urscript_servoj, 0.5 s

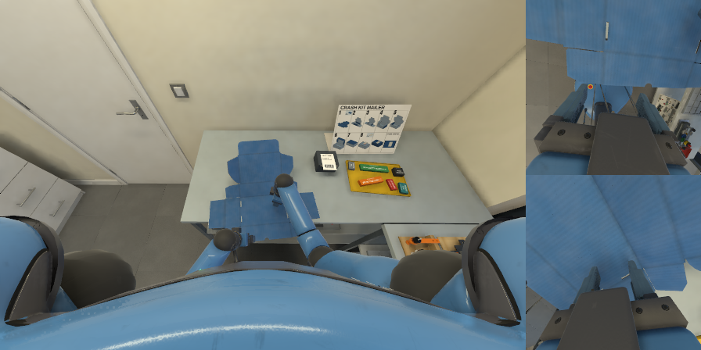R joints -19 7 85 1 -85 -55, 479 -74 52, 10 5 -99, 96 -27 8, 53. L joints -32 -30 121 1 -76 34, 271 91 79, 21 -15 -96, 1 -99 16, 90. Torso joints 842. Base. Head 0 58. Camera 99 1 904, 53 0 -85, 0 -100 0
servoj([-0.3299, 0.1151, 1.4894, 0.0187, -1.4888, -0.9659]) # right
rq_move(111) # right
servoj([-0.5656, -0.5242, 2.1181, 0.0143, -1.3275, 0.5871]) # left
rq_move(10) # left
set_torso([0.842])
set_base([0.000, 0.000, 0.0000])
set_head([0.0001, 1.0127])

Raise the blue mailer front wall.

servoj([-0.3201, 0.1901, 1.3957, 0.0069, -1.5842, -1.2262]) # right
rq_move(119) # right
servoj([-0.9483, -0.3791, 1.9254, -0.1365, -1.4262, 0.9636]) # left
rq_move(0) # left
set_base([0.000, 0.000, -0.0001])
